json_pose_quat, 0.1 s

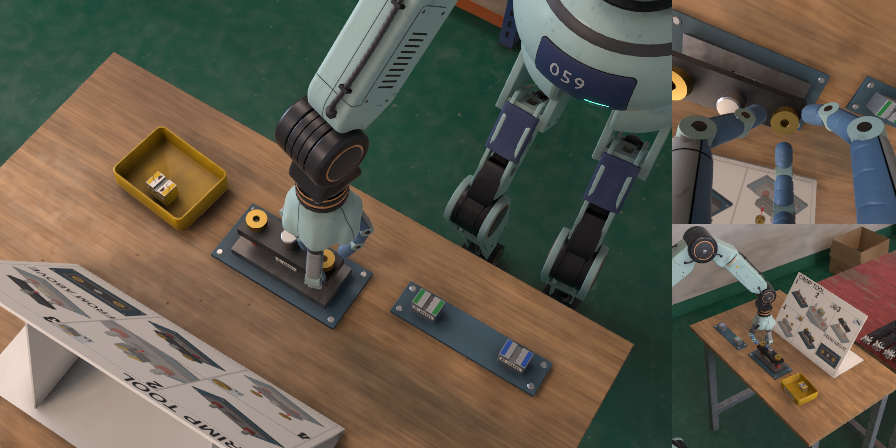R 508 -145 86, 0 0 -100, 16 99 0, 38, tips 0 -27 147, 24 14 147, -24 14 147. Base. Camera 996 180 1191, -42 -26 -87, -54 84 1
{"arm": {"position": [0.508, -0.145, 0.086], "rotation": [0.000, -0.078, -0.997, -0.001], "gripper": 0.038, "thumb": [0.000, -0.027, 0.147], "index": [0.024, 0.014, 0.147], "middle": [-0.024, 0.014, 0.147]}, "base": [0.000, 0.000, 0.000]}

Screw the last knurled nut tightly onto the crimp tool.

{"arm": {"position": [0.508, -0.145, 0.085], "rotation": [0.001, 0.157, -0.988, -0.001], "gripper": 0.039}}
